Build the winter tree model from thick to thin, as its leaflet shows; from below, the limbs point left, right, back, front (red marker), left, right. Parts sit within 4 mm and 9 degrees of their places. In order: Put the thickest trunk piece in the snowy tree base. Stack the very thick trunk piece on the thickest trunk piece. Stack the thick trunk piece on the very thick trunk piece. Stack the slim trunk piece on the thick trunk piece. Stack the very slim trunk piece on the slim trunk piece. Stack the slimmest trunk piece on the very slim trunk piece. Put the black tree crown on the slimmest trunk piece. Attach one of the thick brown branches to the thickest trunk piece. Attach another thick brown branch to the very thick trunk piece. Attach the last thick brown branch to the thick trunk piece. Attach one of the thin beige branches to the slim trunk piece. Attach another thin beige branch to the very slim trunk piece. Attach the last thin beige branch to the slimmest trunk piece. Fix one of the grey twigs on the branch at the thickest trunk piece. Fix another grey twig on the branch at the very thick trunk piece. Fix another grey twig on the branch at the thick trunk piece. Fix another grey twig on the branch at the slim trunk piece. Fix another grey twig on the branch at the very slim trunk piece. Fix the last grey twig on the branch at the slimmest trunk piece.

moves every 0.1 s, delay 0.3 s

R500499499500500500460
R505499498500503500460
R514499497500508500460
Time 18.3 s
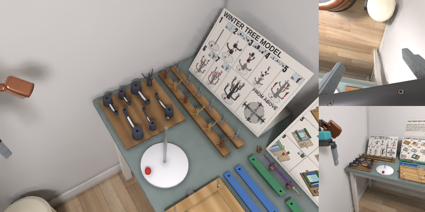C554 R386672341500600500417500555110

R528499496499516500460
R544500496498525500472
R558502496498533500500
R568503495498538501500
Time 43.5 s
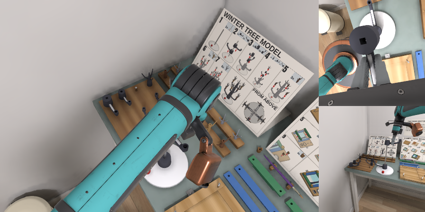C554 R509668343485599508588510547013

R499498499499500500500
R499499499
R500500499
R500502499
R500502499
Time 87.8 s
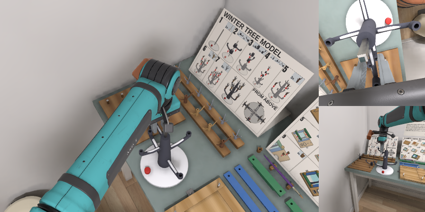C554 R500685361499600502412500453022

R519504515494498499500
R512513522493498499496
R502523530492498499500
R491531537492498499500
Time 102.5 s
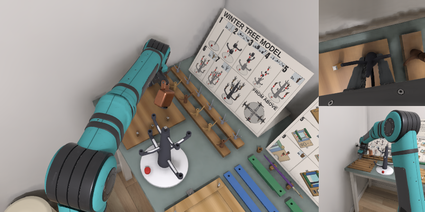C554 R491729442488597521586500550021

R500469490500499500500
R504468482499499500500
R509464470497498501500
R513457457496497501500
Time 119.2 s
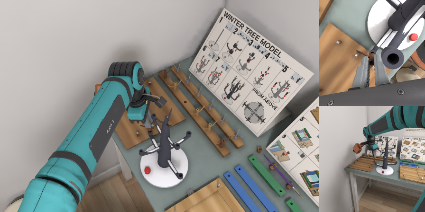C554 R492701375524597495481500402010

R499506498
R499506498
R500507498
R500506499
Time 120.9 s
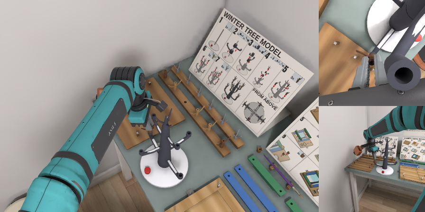C554 R492706375524597496481500402010

R501498499500500500515
R501497499500500500512
R500498499
hold
R499498499
R498491499
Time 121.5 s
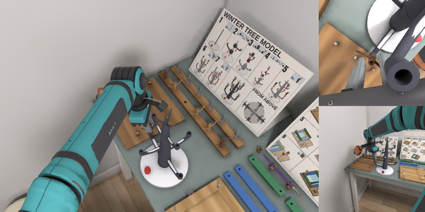C554 R493706375524597496481500402022

R497484500
R495480502500499500500
R495482507500498500500
R497488518499496499500
R500494531499492498503
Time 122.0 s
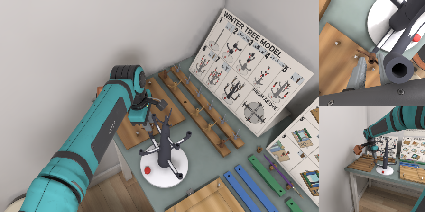C554 R492704375524597496481500402022

R503502547499488497500
R506508560500483497494
R509513569500480497500
R510516573500478497500
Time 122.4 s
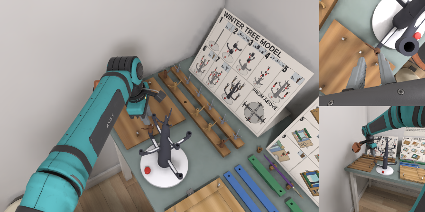C554 R491700380525597496485500401025

R512517576501478497500
R514518577502477497500
R514518577502477497500
R514518575502477497500
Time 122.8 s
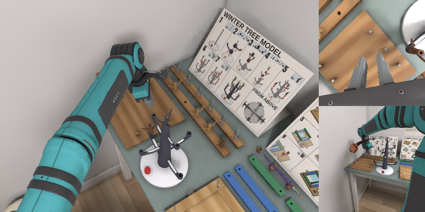C554 R494703401528596501506499400019

R513515573502479497500
R512513567502481497500
R508510554502484498500
R505508539502488498500
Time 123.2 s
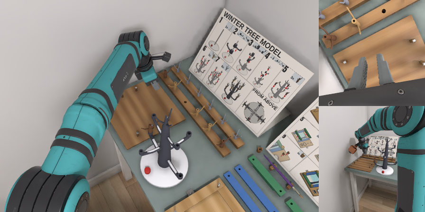C554 R499709426530595509531499405019

R502504522
hold
R500499503
hold
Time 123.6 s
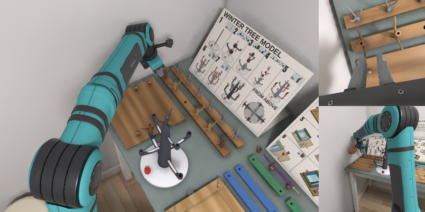C554 R502714445529594515548499412019

hold
R500508501
R501518502500499500500
R503525503
R504524503
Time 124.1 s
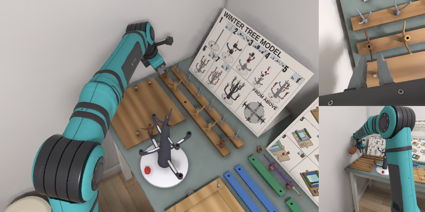C554 R502714448530594517550500414019

R503516501
hold
hold
R500499499500500500480
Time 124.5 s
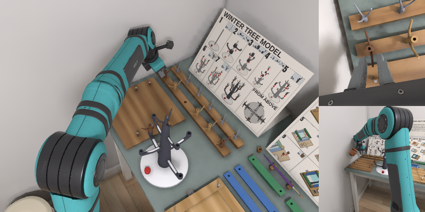C554 R503721449529594517551500414019

hold
hold
hold
hold
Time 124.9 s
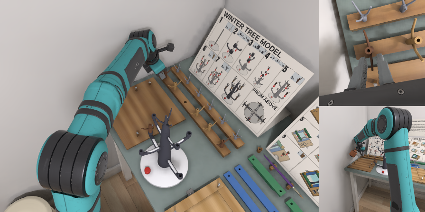C554 R504723449529594518551500414016

R499499500
hold
hold
hold
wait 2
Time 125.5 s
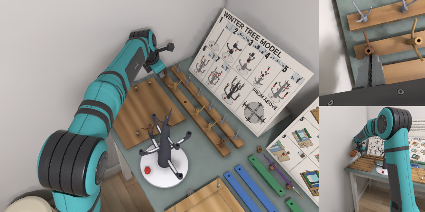C554 R504723449529594517551500414003

R499490499
R499482499
R500477498501501500500
R501478495501502500500
R504478488502506501500
R507477479503511502500
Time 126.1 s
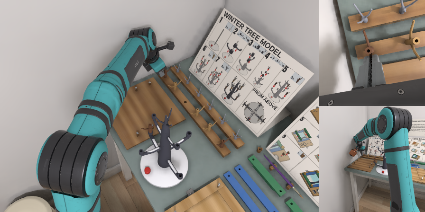C554 R504720449529594517551500414003

R510473465504519502500
R511472454504526502500
R513471446504532501500
R514473443503536500500
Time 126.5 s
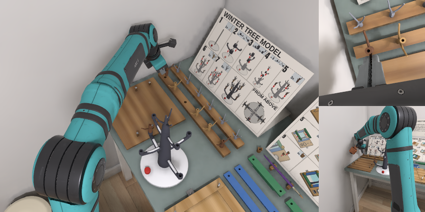C554 R505714445529594517544503410003

R514474440501541499500
R513475437499544499500
R512475435497548498500
R511475434496550499500
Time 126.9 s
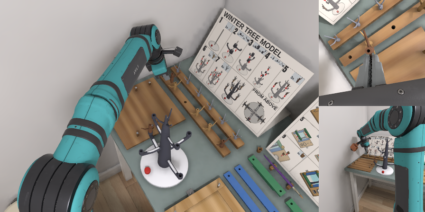C554 R510705428533594510510507401003

R510478434495551499500
R509480435495552500500
R508482435494552501500
R507483435495552502500
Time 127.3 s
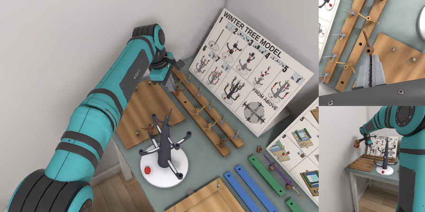C554 R514698408534593490458505409003

R506485436495552503500
R505486437496552503500
R506489440497551503500
R507491441498549503500
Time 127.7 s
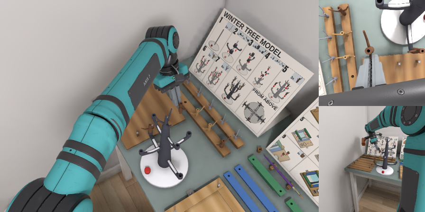C554 R516692387520593469415501447003

R507493442499548502500
R507495442500548502500
R505498443500549500500
R503501443500549499500
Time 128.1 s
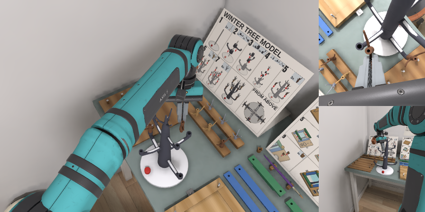C554 R519689368496592462400497502003

R501503446501548497500
R501505448501545496500
R500506455500539495500
R499508463499532495500
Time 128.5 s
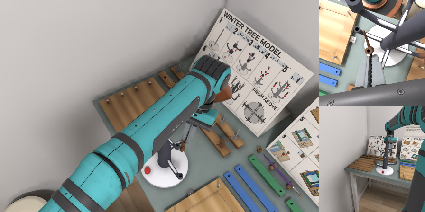C554 R520689349476592470416496554003

R499511475499521496500
R499512484500512498500
R500510492500505499500
hold
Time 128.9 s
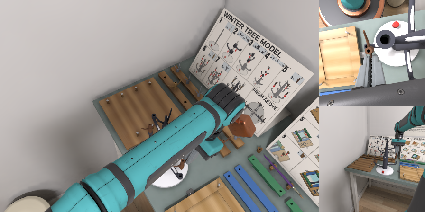C554 R521691335470594482447499585003

R499501498
hold
hold
hold
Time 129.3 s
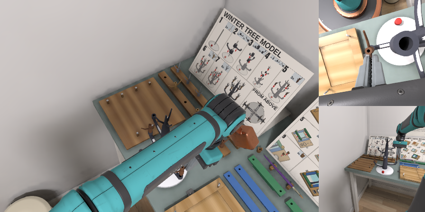C554 R521695333470594484453500588003

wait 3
R498500499
R498502499500501500500
R498504498
R499505498
R500506498
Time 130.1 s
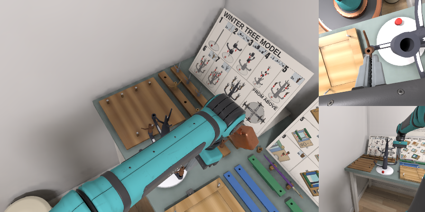C554 R521695333470594484453500588003

R500506499
R500507500
R499507499
R498505499
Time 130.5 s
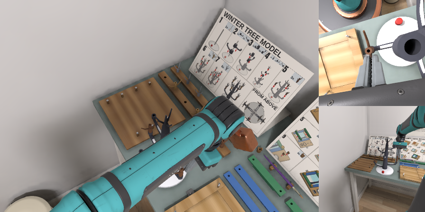C554 R520697332470594484454500589003

hold
hold
hold
R500499499500500500517
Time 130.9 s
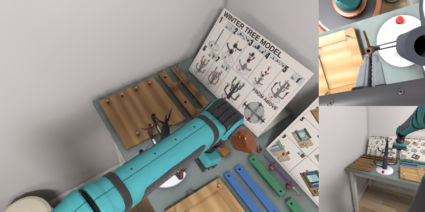C554 R520699332470594484454500589003

hold
hold
R499499499
hold
hold
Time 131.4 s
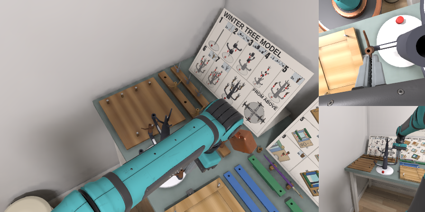C554 R520699332470594484454500589003

hold
hold
R500498500
R507495503
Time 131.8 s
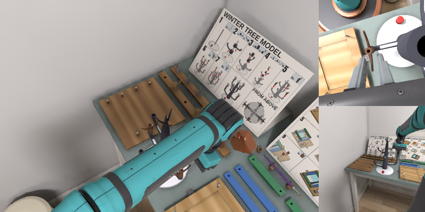C554 R520699332470594484454500589020

R516493508
R522493513501498499500
R527496519501496498500
R534505527503491495500
R542514537505486492503
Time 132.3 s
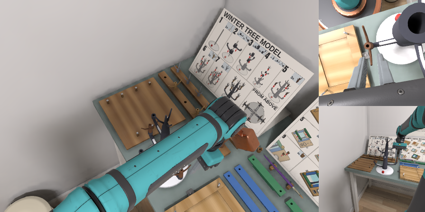C554 R523698334470594484454500589020

R550523547507482490500
R555527554509479489500
R555527556510478489500
R551524553510479489500
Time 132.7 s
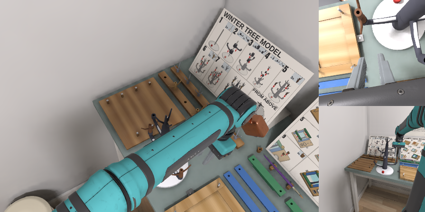C554 R535700343477596484444500583023

R540519544509483491500
R528515532507487494500
R516509519
R507504509
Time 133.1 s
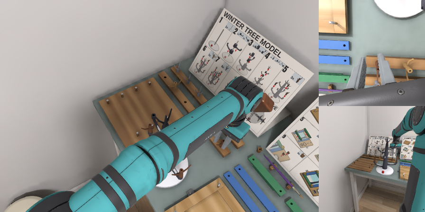C554 R553709361491599490427500568023

hold
R499499500501500499500
hold
hold
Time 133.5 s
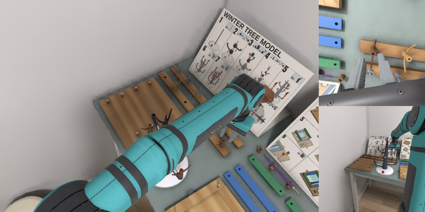C554 R558712367495600494421500561023

hold
R498508500
R496517500
R496525499
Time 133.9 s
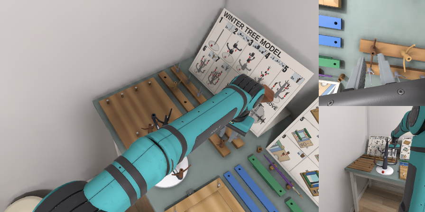C554 R558712367496600494421500561023

R496525498
R497518497
hold
hold
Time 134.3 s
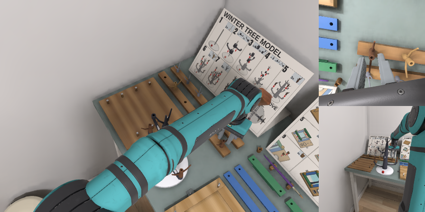C554 R558718368496600494421500561023

R499499499500500500477
hold
hold
hold
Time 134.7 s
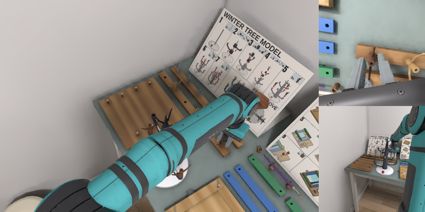C554 R557722367496600494421500561023

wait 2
R499491499
R499484499
R498480499500502500500
R496479499500505500500
R492479498500511500500
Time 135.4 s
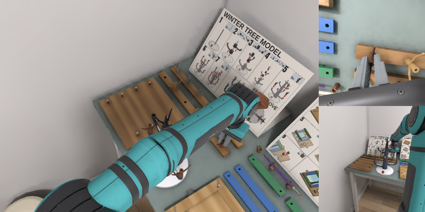C554 R557721367496600494421500561010

R487477497500519500500
R481473495501529500500
R475468494501537500500
R471463493500543500500
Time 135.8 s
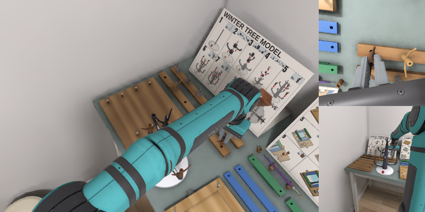C554 R556715367495600494424500565010

R469461493500545500500
R468460492500547500500
R467460492500547500500
R466459492500548500500
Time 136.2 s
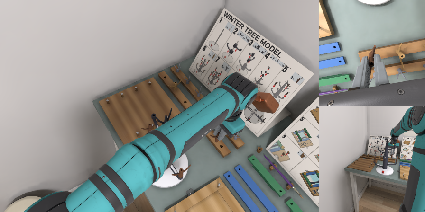C554 R549706366494600497453500588010

R466460492500548500500
R465463493499546500500
R465468495500542501500
R469477497500535502500
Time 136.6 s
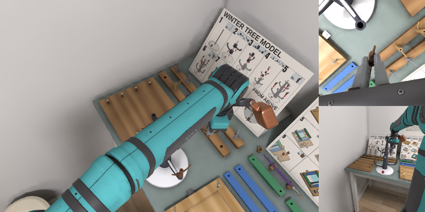C554 R539693364494600501505499600010

R475485498500526502500
R484496499500517501500
R491503499
R496505499
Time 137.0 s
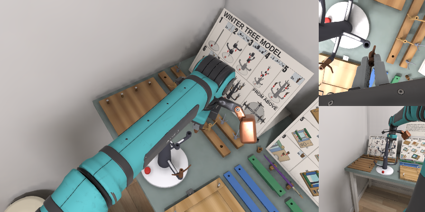C554 R528683362495600504551499586010

hold
R499500500500501500500
hold
hold
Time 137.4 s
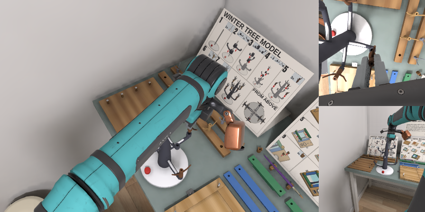C554 R524683362495600504563500578010

hold
R500500499
R500502499
R500503499500500501500
R499504499
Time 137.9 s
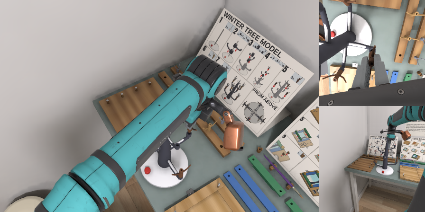C554 R524683362495600504564500577010

R499504499
R499505499
R499505499
R499506499
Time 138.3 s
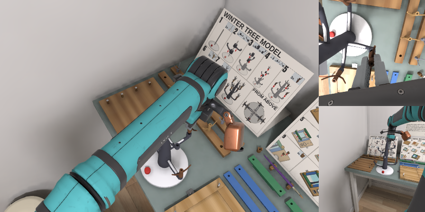C554 R524684362494600504564501577010

R499506499
R498506499
R498505499
hold
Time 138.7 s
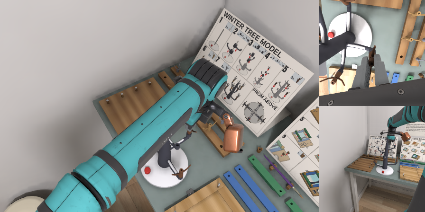C554 R524686362494600504564501577010

R499501499
hold
hold
hold
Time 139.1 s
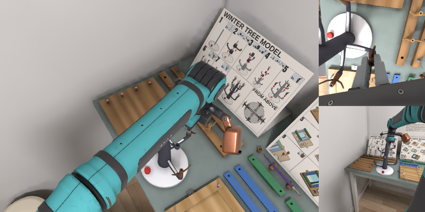C554 R524688362494600504564501577010

R499499499500500500514
R499499499500500500513
hold
hold
R499497499
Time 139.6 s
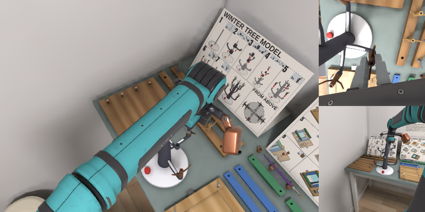C554 R524689362494600504564501577024

R500490499
R500482498
R502478499
R504478502500499500500
R507484510501497501500
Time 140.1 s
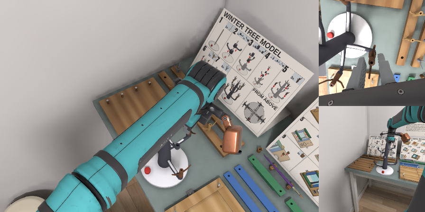C554 R524688362493600504564501577023

R511491519502494503500
R513504528504490505500
R516516536505487507500
R517531543506483509500
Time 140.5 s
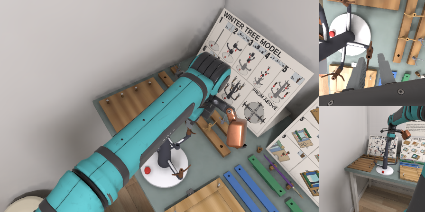C554 R526681364493600504563501578023

R518542549507481511500
R518550552507479512500
R517553552507479513500
R515551549506480513500
